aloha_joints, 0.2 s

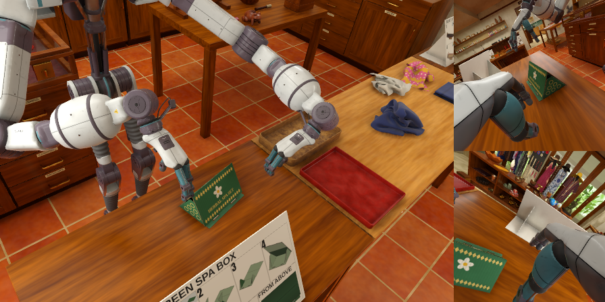R joints 42 32 -46 116 18 -88 51, 641 -88 201, 6 0 -100, 100 0 6, 119, tips 22 -13 152, 30 127 154, 5 129 154. L joints 60 37 -52 53 107 -83 -82, 725 292 109, -14 -17 -98, -6 98 -17, 45, tips 21 -25 153, 30 -90 155, 5 -91 154. Torso joints 568. Base. Camera 1220 -461 968, -52 52 -68, 64 76 9
[1.042, 0.647, -0.905, 0.931, 1.862, -1.457, -1.434, 0.38, 0.021, -0.025, 0.153, 0.030, -0.090, 0.155, 0.005, -0.091, 0.154, 0.731, 0.567, -0.801, 2.022, 0.315, -1.529, 0.893, 1.00, 0.022, -0.013, 0.152, 0.030, 0.127, 0.154, 0.005, 0.129, 0.154, 0.568, 0.000, 0.000, 0.000]

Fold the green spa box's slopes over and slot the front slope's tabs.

[1.043, 0.645, -0.906, 0.923, 1.862, -1.459, -1.439, 0.38, 0.021, -0.025, 0.153, 0.030, -0.091, 0.155, 0.005, -0.091, 0.155, 0.734, 0.568, -0.801, 2.019, 0.323, -1.533, 0.890, 1.00, 0.022, -0.014, 0.152, 0.030, 0.130, 0.154, 0.005, 0.130, 0.154, 0.568, 0.000, 0.000, 0.000]
